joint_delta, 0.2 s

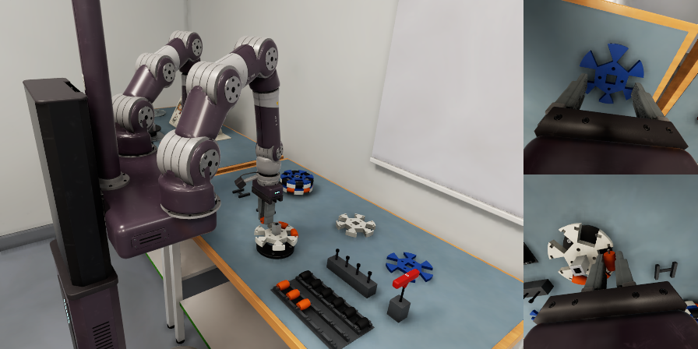R joints -22 31 29 108 -1 11 24, 363 -67 78, 0 0 -100, 2 100 0, 20. L joints 29 47 9 128 2 -5 -31, 306 326 47, 0 0 -100, 1 100 0, 80. Torso joints 774. Base. Camera -246 -859 669, 54 73 -41, 81 -58 4

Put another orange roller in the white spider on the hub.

R497504502499498497495480 B500500500
